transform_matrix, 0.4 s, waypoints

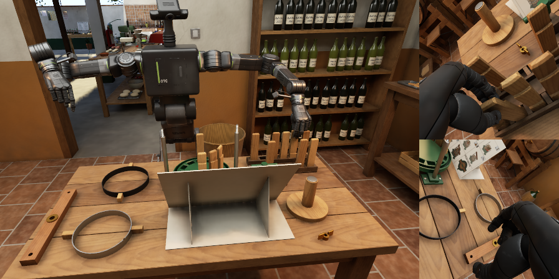R 408 -390 347, 1 0 -100, 77 64 0, 35, tips 14 12 124, 15 81 125, 7 44 74, -10 40 66, -22 39 60. L 377 574 149, 0 0 -100, -100 1 0, 10, tips 15 -31 125, 24 -56 126, 6 -55 126, -10 -40 66, -21 -39 60. Base. Camera 1398 84 664, -89 7 -45, 9 100 -2
right matrix: -0.644 0.765 0.006 0.408 0.765 0.644 -0.001 -0.390 -0.004 0.004 -1.000 0.347; gripper: 0.035; thumb: 0.014 0.012 0.124; index: 0.015 0.081 0.125; middle: 0.007 0.044 0.074; ring: -0.010 0.040 0.066; little: -0.022 0.039 0.060
left matrix: -0.013 -1.000 0.001 0.377 -1.000 0.013 0.000 0.574 0.000 -0.001 -1.000 0.149; gripper: 0.010; thumb: 0.015 -0.031 0.125; index: 0.024 -0.056 0.126; middle: 0.006 -0.055 0.126; ring: -0.010 -0.040 0.066; little: -0.021 -0.039 0.060
base: 0.000 0.000 0.000

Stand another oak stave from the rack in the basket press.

right matrix: -0.644 0.765 0.005 0.409 0.765 0.644 -0.001 -0.390 -0.004 0.003 -1.000 0.347; index: 0.015 0.082 0.125; little: -0.021 0.039 0.059
left matrix: -0.013 -1.000 0.001 0.377 -1.000 0.013 0.000 0.575 0.000 -0.001 -1.000 0.178; gripper: 0.000; thumb: 0.018 -0.061 0.114; index: 0.021 -0.041 0.120; middle: 0.005 -0.044 0.119; ring: -0.010 -0.040 0.063; little: -0.020 -0.039 0.056
